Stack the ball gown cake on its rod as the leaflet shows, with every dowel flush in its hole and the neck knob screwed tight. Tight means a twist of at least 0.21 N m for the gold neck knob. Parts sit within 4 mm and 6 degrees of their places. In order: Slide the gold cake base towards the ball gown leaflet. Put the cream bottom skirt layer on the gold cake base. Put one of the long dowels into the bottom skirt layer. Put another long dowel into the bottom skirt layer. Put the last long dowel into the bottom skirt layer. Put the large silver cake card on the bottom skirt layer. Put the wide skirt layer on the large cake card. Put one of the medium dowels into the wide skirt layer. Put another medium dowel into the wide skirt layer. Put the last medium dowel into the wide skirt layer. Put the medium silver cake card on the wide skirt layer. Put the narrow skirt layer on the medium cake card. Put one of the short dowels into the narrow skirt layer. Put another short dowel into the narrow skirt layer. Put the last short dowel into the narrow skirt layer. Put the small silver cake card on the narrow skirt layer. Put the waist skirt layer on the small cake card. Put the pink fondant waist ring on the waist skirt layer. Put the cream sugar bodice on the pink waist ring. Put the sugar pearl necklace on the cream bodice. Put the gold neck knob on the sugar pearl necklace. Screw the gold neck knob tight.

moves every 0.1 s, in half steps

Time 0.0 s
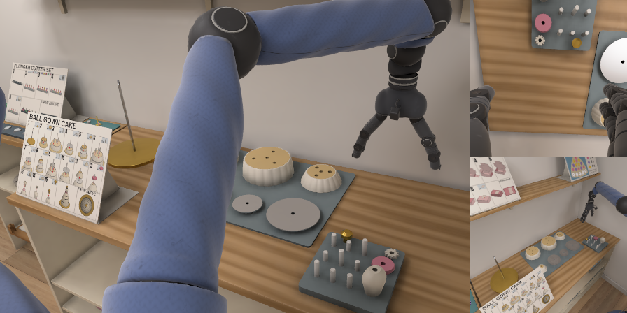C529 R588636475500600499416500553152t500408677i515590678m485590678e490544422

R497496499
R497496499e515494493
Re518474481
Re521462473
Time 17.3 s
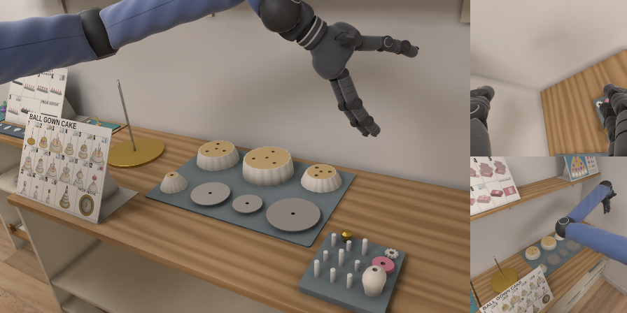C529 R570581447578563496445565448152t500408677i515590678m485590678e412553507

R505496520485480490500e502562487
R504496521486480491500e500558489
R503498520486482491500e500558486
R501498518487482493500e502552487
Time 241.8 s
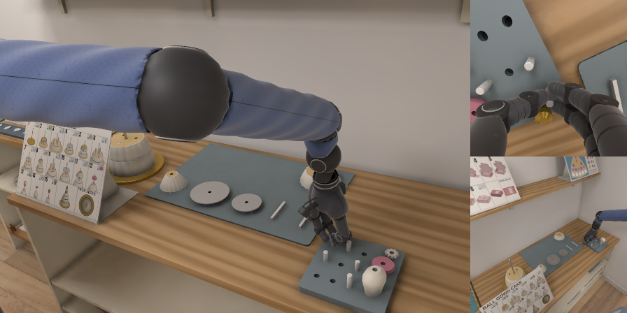C529 R546683461511599513453493588000t500489676i515508676m485514678e476545375

Rt500501500i500503501m500496499
Rt500501500i500503501
R497494500t500501500m500497499
R497486500t500501500i500502501
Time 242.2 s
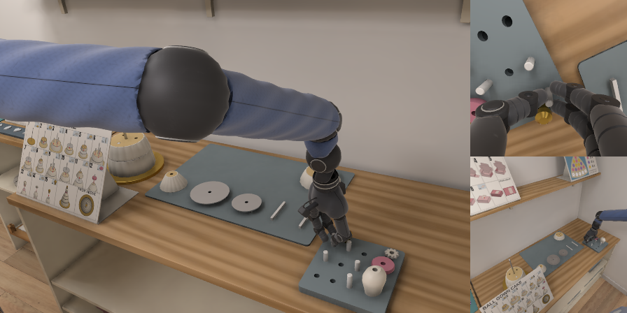C529 R546683461511599513453493588003t500487676i515511677m485514678e476545375

R497478500
R497472500t500500499m500498499
R496468499
R496468499i500501500e501492501
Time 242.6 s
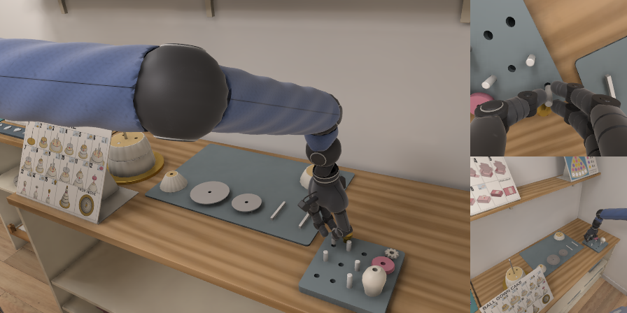C529 R546679461511599513453493588004t500486676i515512677m485514678e476543373

R497470500t500502499m500497499e503490506
R497478500t500505498i500498499m500495498
Rt500508497i500495498m500493497
Rt500509497i500494498m500492497
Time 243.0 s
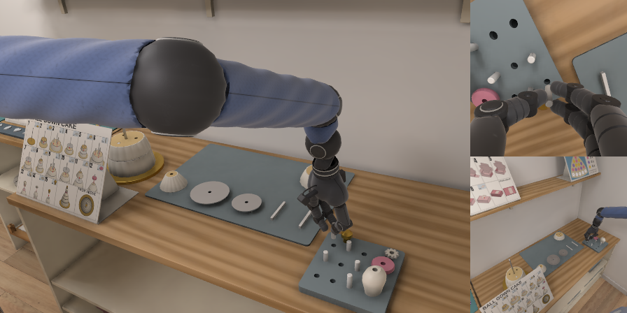C529 R546675461511599513453493588002t500487676i515511677m485513678e475542372

hold
R497494500t500506498i500499500m500493498
R494478503t500503499i500501501m500494498
R490462507t500502499i500503501m500495498
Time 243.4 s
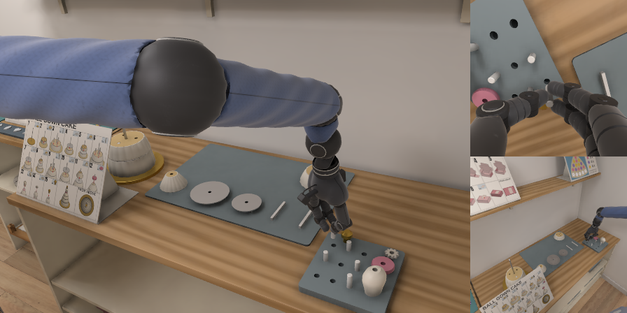C529 R546673461511599513453493588000t500488676i515507676m485514678e475541372

R476464521500492500500t500501500i500503501m500496499
R461474535500480500500t500501500i500503501
R450482546500470500500t500500501i500503501m500497499
R444484551499466501500
